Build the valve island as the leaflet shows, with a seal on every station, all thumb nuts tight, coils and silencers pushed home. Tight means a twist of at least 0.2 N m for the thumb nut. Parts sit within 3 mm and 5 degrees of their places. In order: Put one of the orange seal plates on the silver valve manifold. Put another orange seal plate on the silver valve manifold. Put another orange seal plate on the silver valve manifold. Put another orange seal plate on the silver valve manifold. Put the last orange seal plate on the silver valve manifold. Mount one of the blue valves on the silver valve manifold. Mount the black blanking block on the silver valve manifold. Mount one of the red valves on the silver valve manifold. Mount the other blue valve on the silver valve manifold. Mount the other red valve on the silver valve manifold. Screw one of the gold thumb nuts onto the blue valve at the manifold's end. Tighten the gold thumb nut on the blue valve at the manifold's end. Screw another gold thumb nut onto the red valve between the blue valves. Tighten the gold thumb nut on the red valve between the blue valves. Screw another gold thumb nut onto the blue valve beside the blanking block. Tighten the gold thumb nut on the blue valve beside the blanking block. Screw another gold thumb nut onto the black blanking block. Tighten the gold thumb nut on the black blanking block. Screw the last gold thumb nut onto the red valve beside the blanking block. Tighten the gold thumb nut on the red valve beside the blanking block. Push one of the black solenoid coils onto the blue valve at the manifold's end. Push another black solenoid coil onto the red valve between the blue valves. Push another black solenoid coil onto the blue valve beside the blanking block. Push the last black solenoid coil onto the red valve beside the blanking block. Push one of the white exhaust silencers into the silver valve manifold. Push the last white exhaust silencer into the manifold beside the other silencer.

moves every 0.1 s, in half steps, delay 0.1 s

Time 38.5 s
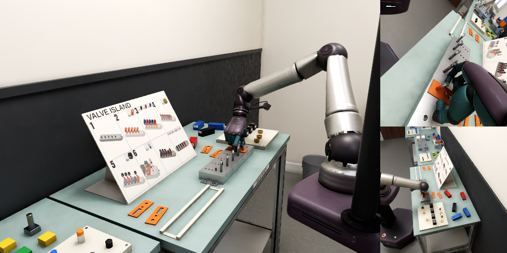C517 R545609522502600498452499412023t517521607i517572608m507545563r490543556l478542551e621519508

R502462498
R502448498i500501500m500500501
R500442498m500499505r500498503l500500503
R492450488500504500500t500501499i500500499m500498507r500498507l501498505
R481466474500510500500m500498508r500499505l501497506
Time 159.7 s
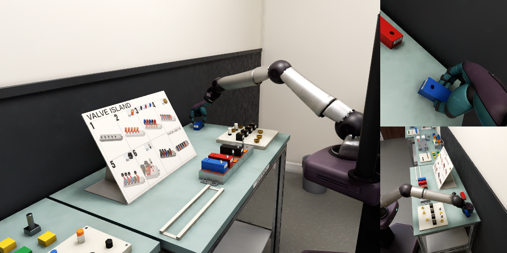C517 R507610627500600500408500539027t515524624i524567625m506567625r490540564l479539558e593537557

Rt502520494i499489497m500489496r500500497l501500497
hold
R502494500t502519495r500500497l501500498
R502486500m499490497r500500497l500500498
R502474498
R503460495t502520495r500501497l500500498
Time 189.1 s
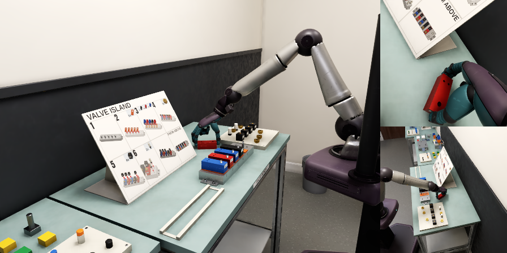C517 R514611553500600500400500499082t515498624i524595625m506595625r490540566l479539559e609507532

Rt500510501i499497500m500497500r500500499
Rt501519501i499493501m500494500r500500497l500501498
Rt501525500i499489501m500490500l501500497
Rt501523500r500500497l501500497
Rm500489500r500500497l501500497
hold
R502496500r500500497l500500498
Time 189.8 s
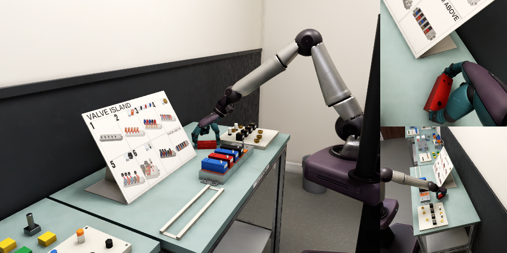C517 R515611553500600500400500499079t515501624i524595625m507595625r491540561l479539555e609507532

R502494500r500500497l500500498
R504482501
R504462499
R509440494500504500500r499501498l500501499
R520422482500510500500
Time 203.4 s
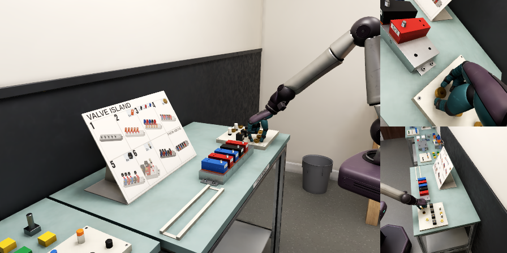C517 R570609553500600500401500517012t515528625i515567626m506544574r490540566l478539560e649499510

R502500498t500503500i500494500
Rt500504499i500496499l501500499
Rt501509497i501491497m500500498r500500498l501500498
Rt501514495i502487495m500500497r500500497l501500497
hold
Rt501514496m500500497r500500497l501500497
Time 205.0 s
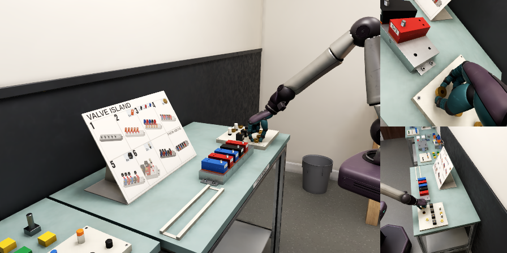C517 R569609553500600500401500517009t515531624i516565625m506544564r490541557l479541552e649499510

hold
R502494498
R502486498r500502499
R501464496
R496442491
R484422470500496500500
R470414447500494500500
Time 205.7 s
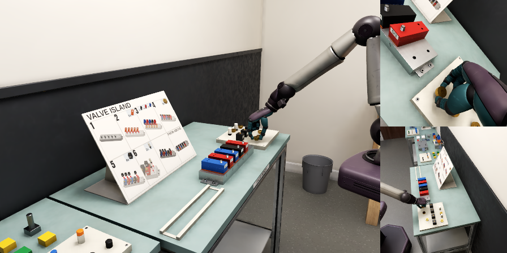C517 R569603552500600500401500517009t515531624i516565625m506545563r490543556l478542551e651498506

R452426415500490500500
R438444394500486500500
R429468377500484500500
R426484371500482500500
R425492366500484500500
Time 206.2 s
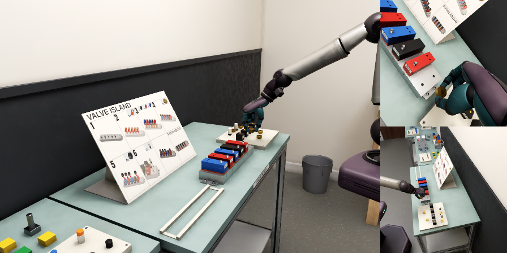C517 R560592537500600500401500510009t515531624i516565625m506545563r490543556l478542551e653496499

R423496366500484502500
R423498366500482502500
R423498366500482502500
R425498366500482502500
R425498366500484500500
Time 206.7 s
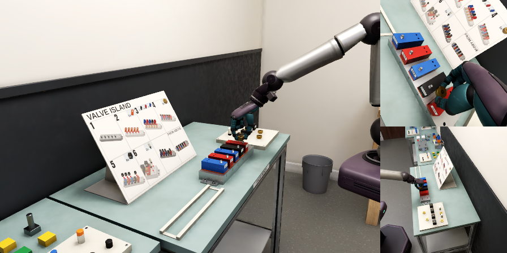C517 R544591511500600500400500498009t515531624i516565625m506545563r490543556l478542551e647497496

R425498366500484500500e437518467
R425498368500484500500e436522463
R432498380500484502500e440522463
R441498396500486502500
R459498428500490502500
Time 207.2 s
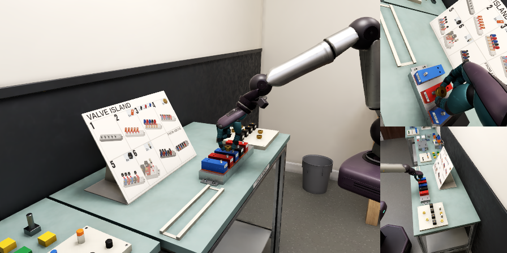C517 R527591483500600500401500486009t515531624i516565625m506545563r490543556l478542551e633502489

R477498454
R492502480
R498506491
R500510498
R502510498
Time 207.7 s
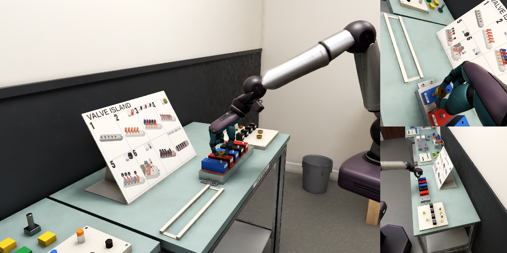C517 R523592476500600500402500483009t515531624i516565625m506545563r490543556l478542551e630503487

hold
hold
hold
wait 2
R502500498502500500500
R504502499
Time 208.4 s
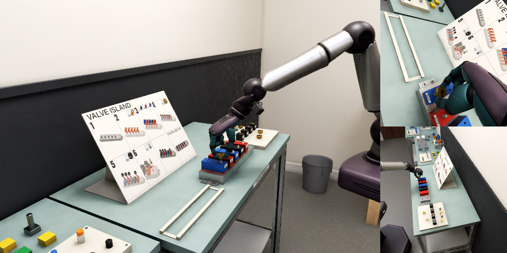C517 R523593476500600500402500483009t515531624i516565625m506545563r490543556l478542551e629503487

R505504497
R504502499502500500500
hold
R502502500502500500500
R502504500
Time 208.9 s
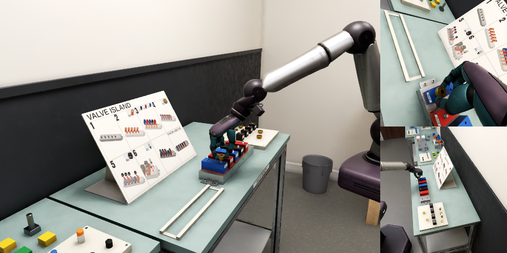C517 R523594475499600501402500483009t515531624i516565625m506545563r490543556l478542551e629503487

R502508500
R502510498
R504508499
hold
hold
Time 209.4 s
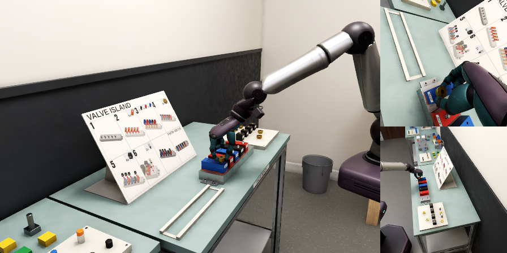C517 R523596475499600502402500483009t515531624i515566625m506545563r490543556l478542551e629504487

hold
hold
R502500500500530500500
R502500500500560500500
R502500498500586502500
R504500499500600502500
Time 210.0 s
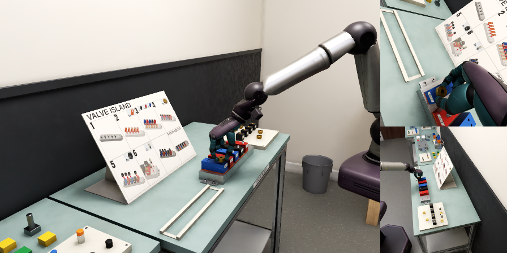C517 R523596475500600502400500495009t515532624i516566625m506545563r490543556l478542551e629504482

R502498500501598504500t501508498i501490498
R502496500502572502500t500502500i500497500
R502496500504542503500t500498500i500501500
Rt500498500i500502500
hold
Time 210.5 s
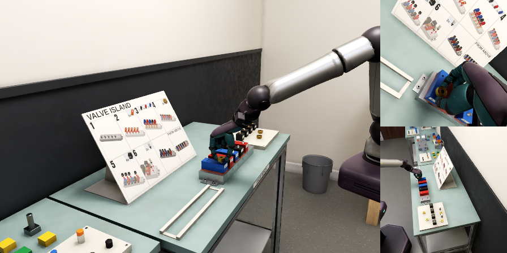C517 R523596475499600501413499549011t514530624i515568625m506545563r490543556l478542551e630508459

hold
hold
R502498500i500498500
R501496496
R491494484498500500500
R489492473496500499500i500498500
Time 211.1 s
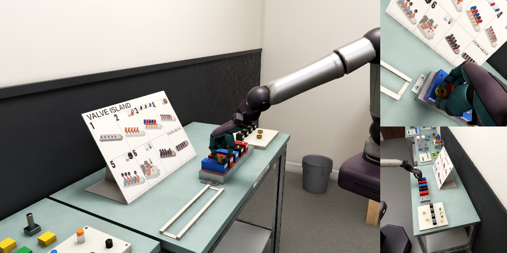C517 R523596475499600502413498550012t514529624i515568625m506545563r490543556l478542551e630509458

R508494479i501498499
R535496497t500497500i500499500m500499503r500499502l500499501
R550496524t501497500i500501500m500500504r500498506l501498505
R546498544m500500506
R524500554i499491498m500500505r500499504
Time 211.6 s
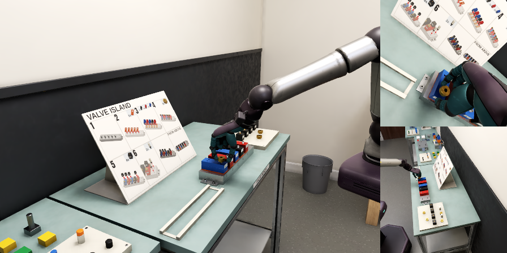C517 R524595472499600500413499550017t514527624i516575627m506544566r490542558l478540553e632507459

R492500541498500500500i500487498m500499503
R456500516r500500501l500500501
R438500492i500499500m500500502r500500502l500500502
R440500465i500501500
R455498452i500502500m500500502r500500502l500500502
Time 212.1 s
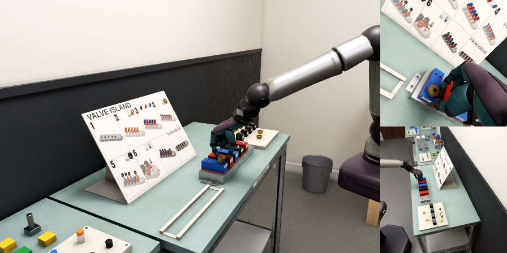C517 R522595479500600500413500550013t515526624i515566625m506543570r490541562l478539557e629508462

R483498445m500500502r500500502
R511498455t509512499m500500502
R548498485t504508499r500499501
R567498512t501502500m500500501r500499501l501500501
R566498536t499499500
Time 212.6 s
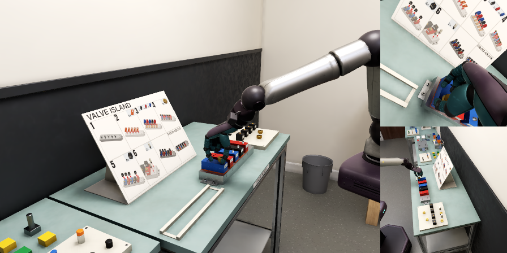C517 R519595471500600500413500550014t516527624i515568625m506543573r490541565l478539559e628510458

R549498549m500500501
R523502556
R493500544i499487499
R458500516
R438500492i500499500
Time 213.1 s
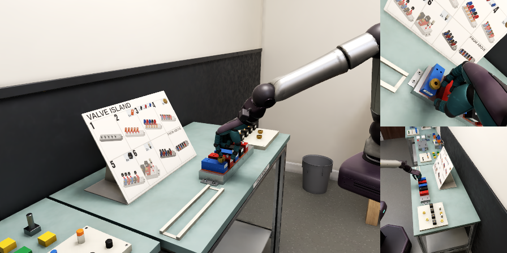C517 R527595479499600500413500550015t516526624i515568625m506543574r490540566l479539560e633506462

R440498465
R455498450
R483498445e488520467
R511498455t508512500
R546498485
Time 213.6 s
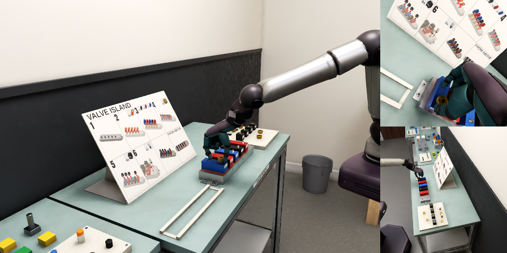C517 R517595472500600500413500550017t514523624i515567625m506543574r490540566l479539560e626511458

R567496510t501502500
R566498536t499499500
R549500551
R525502558
R495500544i500487499
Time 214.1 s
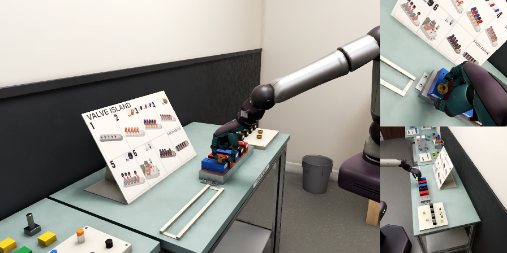C517 R526595474499600500413499549019t515526624i515578626m506543574r490540566l479539560e633507460

R458498514
R436500491i500499500
R438500465
R455500450
R482498447t506505500i500501500
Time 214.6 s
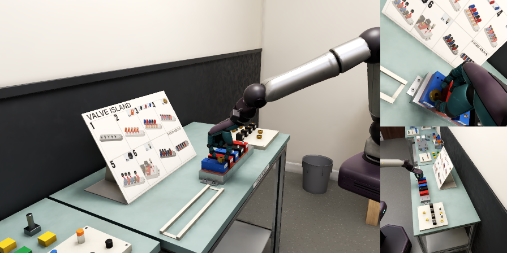C517 R520595478500600500413500550019t510521625i515567625m506543574r490540566l479539560e627509461

R511498455t509512499
R546498485
R567496510t500502500
R566498536t499499500
R549498549
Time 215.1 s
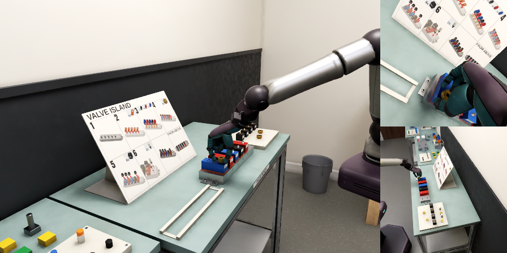C517 R522595471500600500413500550013t516527624i516567625m506543574r490540566l479539560e630509458

R525502558
R495500544i499487498
R458498516
R436500491i500499500
R437500467
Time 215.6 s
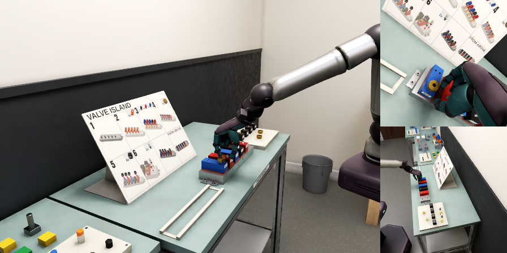C517 R525595479500600500413500550014t515526624i515567625m506543574r490540566l479539560e632507462

R455500452
R483498445
R511498455t509512500
R546498485
R567496512t501502500
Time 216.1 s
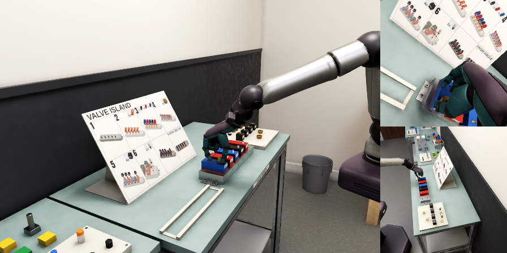C517 R518595471500600500413500550016t515525624i515567625m506543574r490540566l479539560e626511458

R566498536t499499500
R549498549
R523502556i499493499
R494500542i500488498
R458498516i500494499
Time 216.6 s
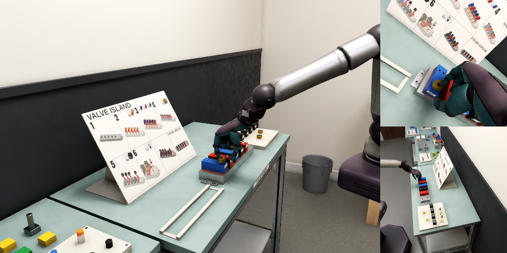C517 R527595478499600500413500550015t515526624i515569626m506543574r490540566l479539560e633506462

R439500490i500499500
R440500465
R455500452i500501500
R483498445
R511498455t509512499
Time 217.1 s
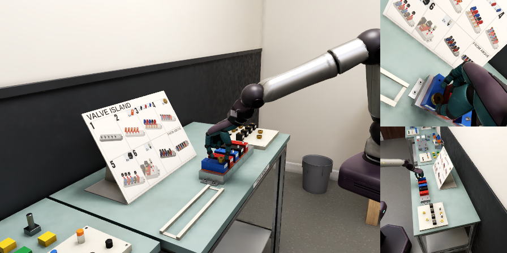C517 R519595476500600500413500550024t508516625i515567625m506543574r490540566l479539560e626510460

R546498485t504508499
R567496512t501502500
R566498536t499499500e547472510
R549498549
R525502558
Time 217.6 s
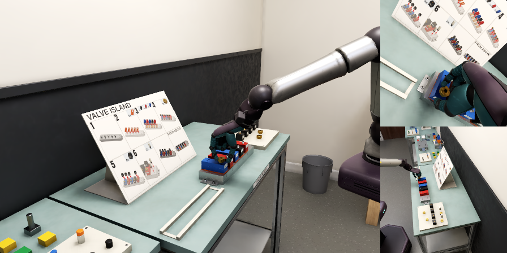C517 R524595472499600499413499549017t516527624i516574626m506543574r490540566l479539560e632507459

R494502542i499488499
R458498516
R437500489i500499500
R440498465i500501500
R452500454
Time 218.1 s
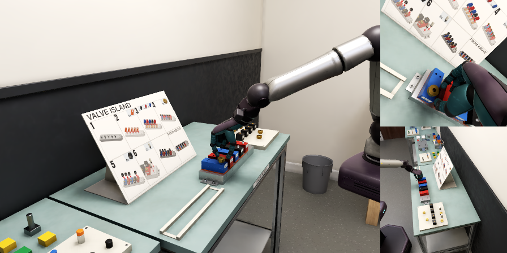C517 R522595479500600500413500550014t515526624i515567625m506543574r490540566l479539560e629508461

R468498459
R479500473t509512500
Rt505510499
Rt501503500
Rt499499500
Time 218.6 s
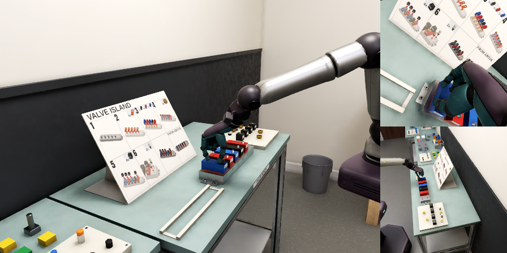C517 R516595473500600500413500550013t516527624i515568625m506543574r490540566l479539560e624512458

hold
R511498494
R526498485
R546498487
R563498501
R567498524
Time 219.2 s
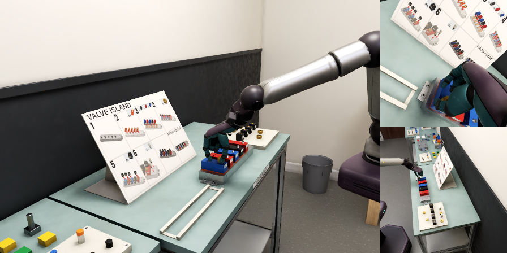C517 R518595471500600500413500550014t516526624i515568625m506543574r490540566l479539560e627511457

R560498545
R537500557
R511502555i499489499
R474500527i501490499
R444500503i500497500
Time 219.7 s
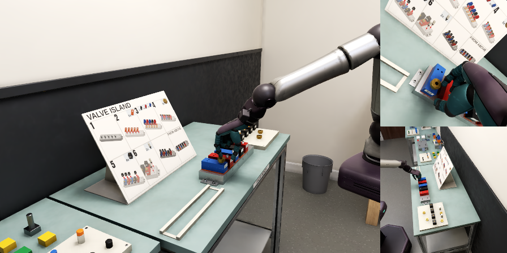C517 R527595479499600500413500550015t516526624i515568626m506543574r490540566l479539560e632506462

R435500477i500501500
R444500456
R468498449i500501500
R496498448t508509500
R529500469t507512499
